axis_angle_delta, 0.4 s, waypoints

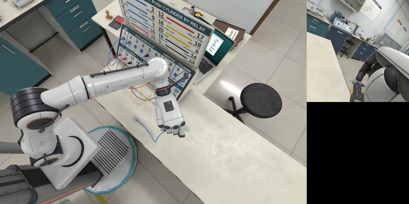R 524 -406 229, -16 -35 -92, -56 -73 38, 0, tips 25 53 155, 26 80 157, 9 64 89, -14 61 80, -31 59 72. Base. Camera 385 -414 892, 24 26 -93, 65 -76 -5

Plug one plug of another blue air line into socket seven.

position: 6.1 13.0 3.0; rotation: -0.20 0.43 0.88 26.6; thumb: 0.2 1.4 -0.7; index: 0.3 -1.3 -0.7; middle: 0.0 -0.1 0.1; ring: 0.0 0.0 0.0; little: 0.1 0.0 0.0
base: 0.0 0.0 0.0
